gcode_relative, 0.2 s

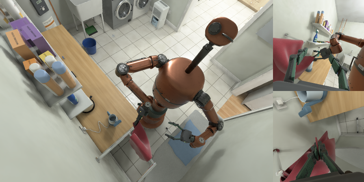R 529 24 1205, 70 25 -67, -71 16 -68, 3. L 383 243 1375, 47 -88 4, -88 -47 0, 90. Camera 778 101 2450, -35 -24 -91, -75 65 11

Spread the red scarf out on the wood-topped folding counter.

T1 G91 G1 X1.6 Y-22.4 Z49.8 A-3.2 B-3.5 C-4.5 S0.0
T2 G91 G1 X-0.1 Y0.1 Z0.0
